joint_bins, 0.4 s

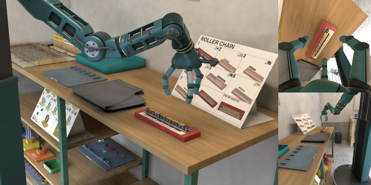R joints 79 50 67 32 -91 132, 246 -551 150, 0 0 -100, -92 39 0, 93, tips 0 -55 152, 48 28 153, -47 27 153. Torso joints 695. Base. Camera -835 -966 551, 83 45 -33, 49 -87 3

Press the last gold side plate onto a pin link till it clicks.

done
